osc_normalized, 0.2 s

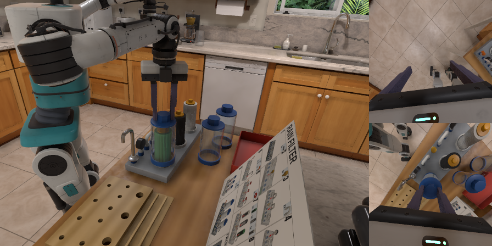R 349 -388 209, 0 0 -100, 99 -17 0, 43. L 459 252 295, 0 0 -100, 21 -98 0, 128. Base. Camera 163 -1021 536, 33 82 -47, 93 -35 5

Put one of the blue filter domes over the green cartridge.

[0.002, 0.000, -0.002, -0.006, -0.001, -0.655, 0.49, 0.000, 0.000, 0.000, 0.000, 0.000, 0.000, -1.00, 0.000, 0.000, 0.000]
